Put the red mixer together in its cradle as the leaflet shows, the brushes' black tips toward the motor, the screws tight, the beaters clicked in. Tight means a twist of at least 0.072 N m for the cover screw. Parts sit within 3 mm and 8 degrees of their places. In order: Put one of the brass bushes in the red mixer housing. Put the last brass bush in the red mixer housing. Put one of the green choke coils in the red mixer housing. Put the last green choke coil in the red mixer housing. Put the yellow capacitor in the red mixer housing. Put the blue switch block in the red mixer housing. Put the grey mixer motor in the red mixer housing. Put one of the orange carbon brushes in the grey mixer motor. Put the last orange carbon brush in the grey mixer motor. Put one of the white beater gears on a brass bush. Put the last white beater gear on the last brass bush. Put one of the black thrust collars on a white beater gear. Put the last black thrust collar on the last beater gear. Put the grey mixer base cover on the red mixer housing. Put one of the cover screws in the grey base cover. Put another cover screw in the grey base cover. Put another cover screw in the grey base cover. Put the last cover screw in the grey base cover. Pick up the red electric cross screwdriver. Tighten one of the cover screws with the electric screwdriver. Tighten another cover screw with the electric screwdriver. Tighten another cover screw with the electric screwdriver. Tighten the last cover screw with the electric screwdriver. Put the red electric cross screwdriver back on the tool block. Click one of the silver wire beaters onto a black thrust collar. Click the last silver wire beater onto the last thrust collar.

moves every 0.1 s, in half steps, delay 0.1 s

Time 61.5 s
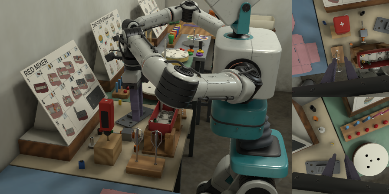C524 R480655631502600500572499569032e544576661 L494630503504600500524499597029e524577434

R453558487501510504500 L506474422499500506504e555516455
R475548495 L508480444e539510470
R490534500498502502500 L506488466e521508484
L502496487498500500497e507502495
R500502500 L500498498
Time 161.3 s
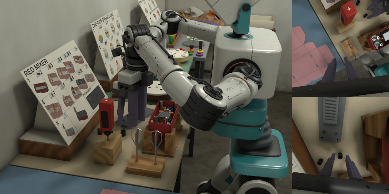C524 R480669560488598483582500443040e527579631 L495624487500600500555500583030e533581427

R498526498
R498530498
R500524500
R502514500
hold
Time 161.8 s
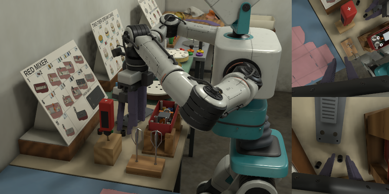C524 R480675560488598483582500442040e526582630 L495624487500600500555500583030e533581427

hold
R500500500500500500461
hold
hold
hold
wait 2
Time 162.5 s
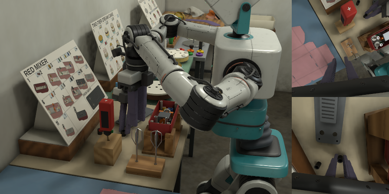C524 R480675560488598483582500442020e526582630 L495624487500600500555500583030e533581427

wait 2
R500480500500502500500
R500456500500504500500
R502430500500514500500
R507412497500524500500e516438501
R514400489500534500500
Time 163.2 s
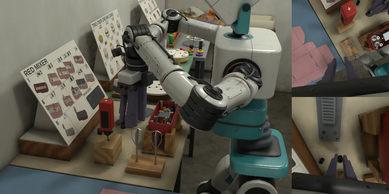C524 R481661560486598484575500434020e528573631 L495624487500600500555500583030e533581427

R525400483500542500500
R538410473500544498500
R550422464500546498500
R559442456500546500500
R568462452502544500500
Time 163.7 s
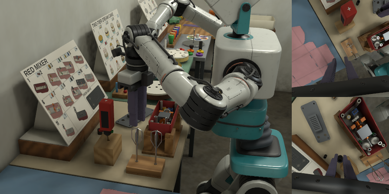C524 R490640553481598490546500411020e533558627 L495624487500600500555500583030e533581427

R577482445500542498500
R579498442500538498500e520458435
R568510451500528500500
R552514464500518500500
R532520478498510498500
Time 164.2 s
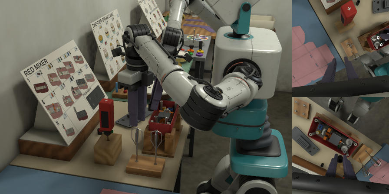C524 R511638539479598498514501401020e539545609 L495624487500600500555500583030e533581427

R514522489498504498500
R506514497
hold
R500500500
hold
hold
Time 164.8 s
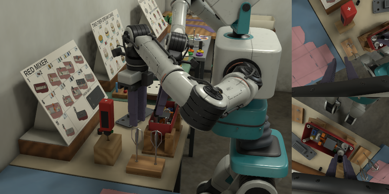C524 R513641537479598497512500401020e539546607 L495624487500600500555500583030e533581427

R498502498
R498502498500502500500
R498504498
R500508500
R500510500
R500510500
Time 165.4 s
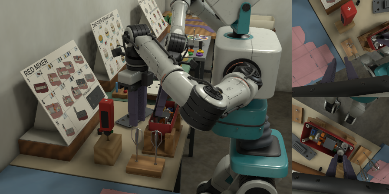C524 R512642537479598497511500401020e539546606 L495624487500600500555500583030e533581427

R500510500
R500512500
R500512500
R500510500
R500510500
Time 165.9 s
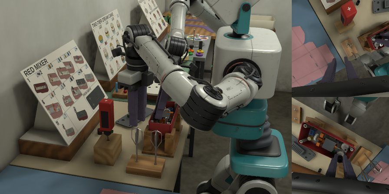C524 R512645537479598497511500401020e538547606 L495624487500600500555500583030e533581427

R500510500
R500510500
R500512500
R500512500
R500510500
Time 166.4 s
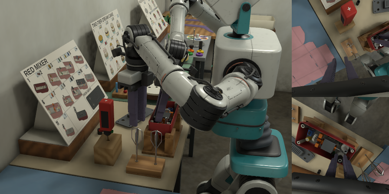C524 R512648537479598497511500401020e537548605 L495624487500600500555500583030e533581427

R500510500
R500510500
hold
R500502500
hold
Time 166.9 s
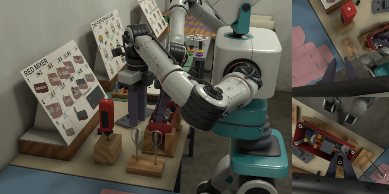C524 R512650537479598497511500401020e537549604 L495624487500600500555500583030e533581427

hold
R500502500500500500514
R500502500500500500506
hold
hold
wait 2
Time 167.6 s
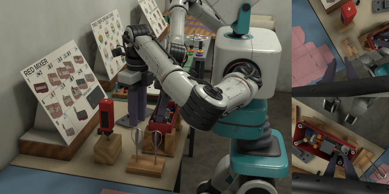C524 R512651537479598497511500401026e537549604 L495624487500600500555500583030e533581427

R500490500
R500472500
R491460504
R478460510
R455466521502498500505
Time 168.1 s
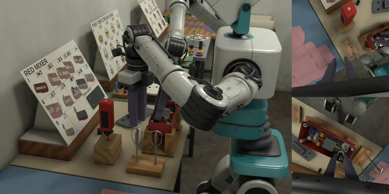C524 R510643538479598497511500401026e538547607 L495624487500600500555500583030e533581427

R429472532
R410480541500498500500
R401488545
R397498546500498500510
R399508546500496500500
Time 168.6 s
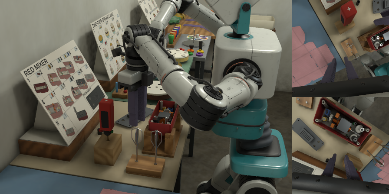C524 R486639548480598497513500401036e533554615 L495624487500600500555500583030e533581427

R400524543500496502503
R404538543
R413554537500498502500
R429568532
R445580523500498502500
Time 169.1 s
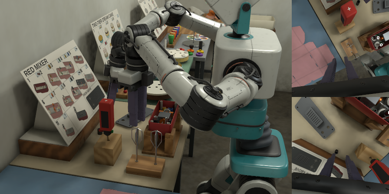C524 R464648558481598497516500401039e528566615 L495624487500600500555500583030e533581427

R464590515
R481582506
R492562501498498502500e495524493
R498536498e499508496
R502514498500500502500e500504500
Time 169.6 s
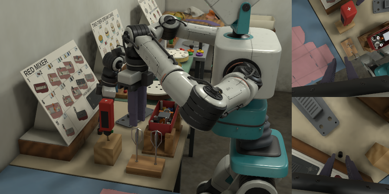C524 R457668562480598496517500401039e523580613 L495624487500600500555500583030e533581427

hold
hold
hold
R500512500
R500526502
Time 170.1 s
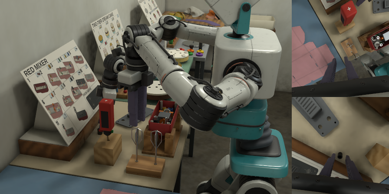C524 R457670561479598497517500401039e523581612 L495624487500600500555500583030e533581427

R500530502
R500524500
R502514500
hold
hold
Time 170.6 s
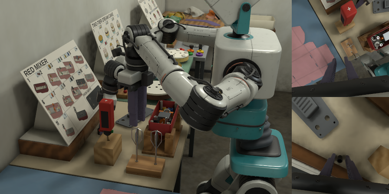C524 R457675562479598497517500401039e523583612 L495624487500600500555500583030e533581427

R500500500500500500462
hold
hold
hold
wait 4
R500478500500496500500
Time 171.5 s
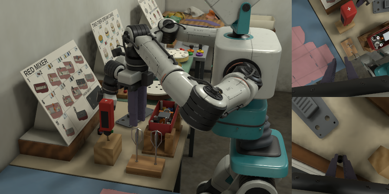C524 R457675562479598497517500401020e523583612 L495624487500600500555500583030e533581427

R502452498500488500500
R507424495500468500500
R515408491500448500500
R526406487500436498500
R539416480500428498500
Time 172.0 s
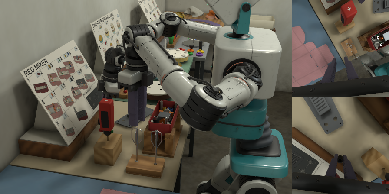C524 R459660561480598492539501408020e525576617 L495624487500600500555500583030e533581427

R547430477500426498500
R552442476500426498500
R558454475500424500500
R562464472500424500500
R566472471502426498500
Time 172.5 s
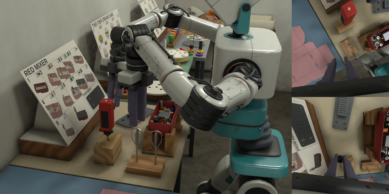C524 R472642554490598481589501454020e527570624 L495624487500600500555500583030e533581427

R568478471502426498500
R572484470500426498500e499498496
R574490470500426498500
R576494469500424500500
R582500468500424500500
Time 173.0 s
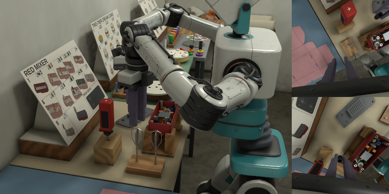C524 R491636547504598480597500522020e527570624 L495624487500600500555500583030e533581427

R587504465500426498500
R591506464500430498500
R582510468500444498500
R564514474500462500500
R542518484500478500500
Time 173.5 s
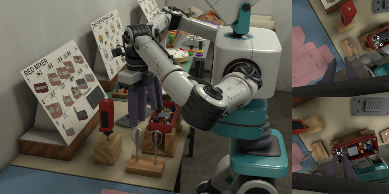C524 R514637538516598486564501577020e526572619 L495624487500600500555500583030e533581427

R521520492500490498500
R507514497
R502506498500500500500
hold
hold
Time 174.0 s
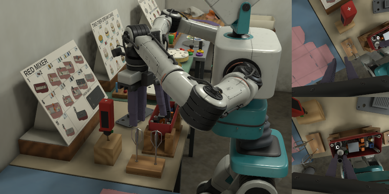C524 R520641535518598488555500583020e525574616 L495624487500600500555500583030e533581427

R498500500
R496500503
R496502503
R498506500
R498508500
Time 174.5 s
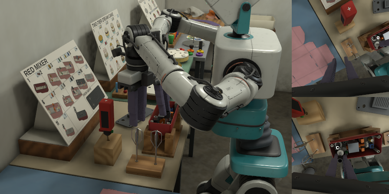C524 R519641536517598488555500583019e525574617 L495624487500600500555500583030e533581427

R500508500e502494498
R500510500e502494498
R500510500e500502498
R500510500e498508498
R500510500
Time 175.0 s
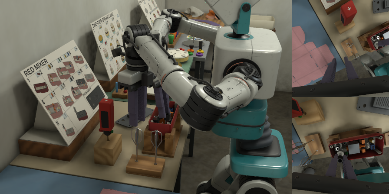C524 R519644536517598488555500583019e525574616 L495624487500600500555500583030e533581427

R500512500
R500512500
R500510500
R500510500
R500510500
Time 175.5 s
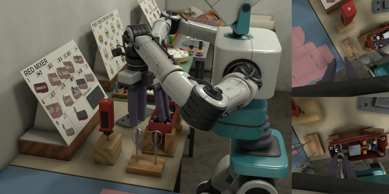C524 R519647535517598488555500583019e525576616 L495624487500600500555500583030e533581427

R500510500
R500510500
R500512500
R500510500
R500506500
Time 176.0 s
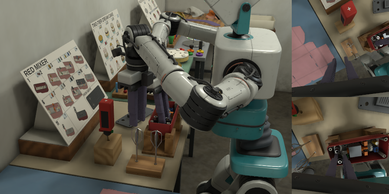C524 R519650536517598488555500583019e524578616 L495624487500600500555500583030e533581427

hold
hold
R500502500500500500515
R500502500500500500507
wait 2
R500490500
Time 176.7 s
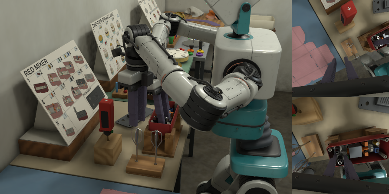C524 R519650536517598488555500583027e524578616 L495624487500600500555500583030e533581427

R500470500
R497456505
R494452511502500502500
R489460529502500502504
R479476553503500504500
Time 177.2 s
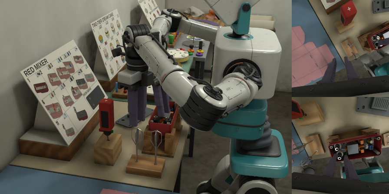C524 R518640539516598489555500583027e526573619 L495624487500600500555500583030e533581427

R467488575503500504518
R459494595505500505500
R455500604505500507524e522494573
R453502607505500507500
R455508606505500507524
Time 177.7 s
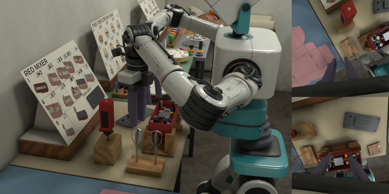C524 R508639561511599492555501583069e529572633 L495624487500600500555500583030e533581427

R455516606507500507500
R455526604508500509509
R458538600508500509500
R462552589505500507500
R467564573505502507500e517526534
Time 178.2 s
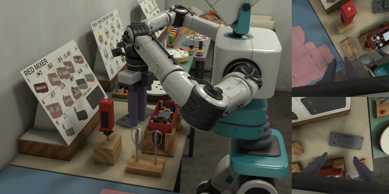C524 R496646588504600497555500583098e536576650 L495624487500600500555500583030e533581426

R477572551e510526522
R487580529505500505500
R494574513
R498558502
R500536500
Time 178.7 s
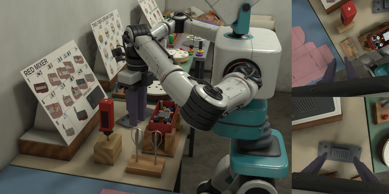C524 R492667598501600500556499583098e538586656 L495624487500600500555500583030e533581427

R498516500
hold
hold
hold
R500506500
R500516502
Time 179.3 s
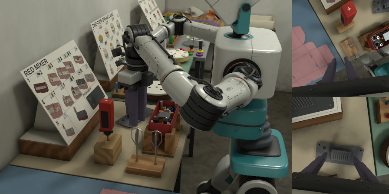C524 R491669598500600500556500583098e538587656 L495624487500600500555500583030e533581427

R500524502
R500526500
R500522500
R500514500
hold
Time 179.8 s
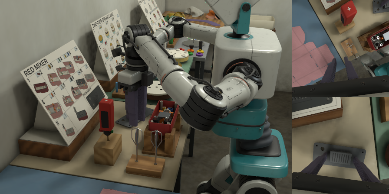C524 R491675599500600500556500583098e537589655 L495624487500600500555500583030e533581427

hold
R500500500500500502460
R500500500500500502460
R500500500500500500460
hold
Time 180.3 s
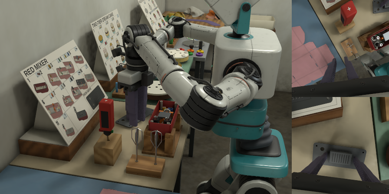C524 R491675599500600500556500583095e537590655 L495624487500600500555500583030e533581427

R500500500500500500460
R500500500500500500490
R500500500500500500490
R500500500500500500490
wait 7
R500478500
R502452498500498500500
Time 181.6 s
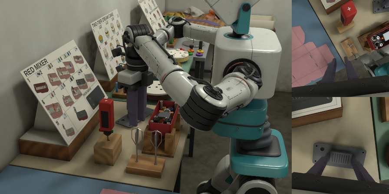C524 R491675599500600500556500583079e537590655 L495624487500600500555500583030e533581427

R503422493500494500500
R508402486500490500500
R514392475500486500500e504444491
R521396461500484498500e501442482
R530408441500482498500
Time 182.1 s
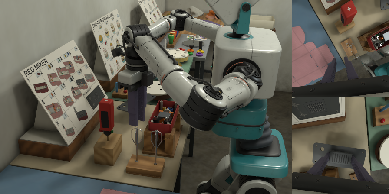C524 R493654596499600500550500587079e539579655 L495624487500600500555500583030e533581427

R539424425500480500500
R546446412500480500500
R551466403500480498500
R554486398500482498500
R552500401498484500500
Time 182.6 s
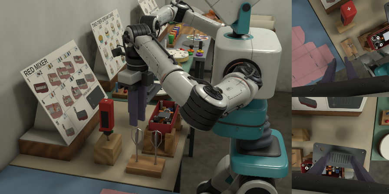C524 R506635572500600501531500595079e533568640 L495624487500600500555500583030e533581427

R545510414498488500500
R534514432e484494448
R521518459498496498500
R510520480
R505516493
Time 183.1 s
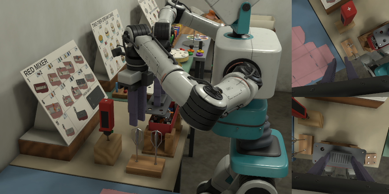C524 R515638554500600500524500597079e529568628 L495624487500600500555500583030e533581427

hold
hold
hold
R512498498
R522500496502498500500
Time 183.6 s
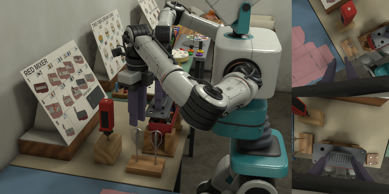C524 R516640554500600499524500597079e529568628 L495624487500600500555500583030e533581427

R521500494
R513502495500500500500
R508508499
R502514502
R500510500
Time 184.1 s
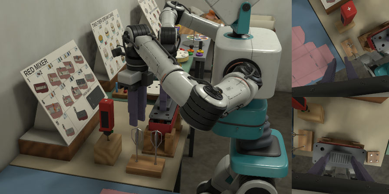C524 R520642553500600500523500597079e529568627 L495624487500600500555500583030e533581427

hold
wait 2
R500502502
R500506502
R500508500
R500508500
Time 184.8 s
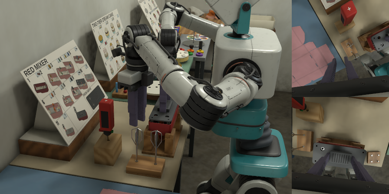C524 R520643553500600500523500597079e528569627 L495624487500600500555500583030e533581427

R500510500
R500510500
R500506500
hold
R500502500
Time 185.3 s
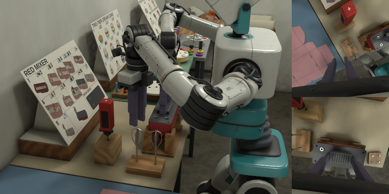C524 R520645553500600500523500597079e528570627 L495624487500600500555500583030e533581427

hold
hold
R500500500
hold
hold
hold
R500500500500500500514
R500500500500500500506
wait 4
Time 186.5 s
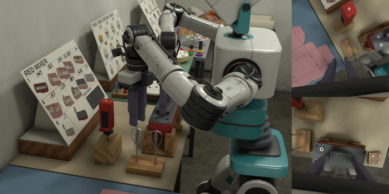C524 R520645553500600500523500597085e528570627 L495624487500600500555500583030e533581427

R500494500
R500478500
R501468508500502500500
R507470525500504500500
R513478548500510500492
R520486576500518500500
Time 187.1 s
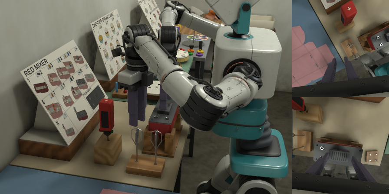C524 R521639557500600500525500597085e531567633 L495624487500600500555500583030e533581426

R528492596500526500468
R530502606500532500500e555498599
R530514606502536498462e561504596
R529534600502540498500e562520590
R525554591502540498494e558532579
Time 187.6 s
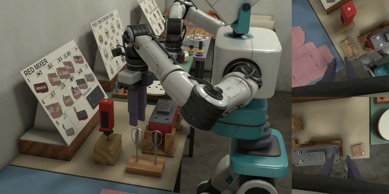C524 R528640583499600500551501586033e546569659 L495624487500600500555500583030e533581426

R520572576502536498500e546542562
R517584556502532500500e530544541
R511594537502526500500e513546524
R506588519500520500500
R501568508500512500500
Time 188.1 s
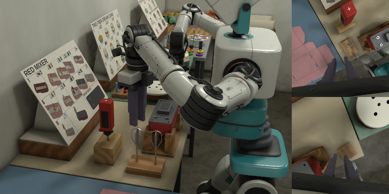C524 R533661599500600500574500567027e553581670 L495624487500600500555500583030e533581426

R500542502
R500518500
hold
hold
R500508502
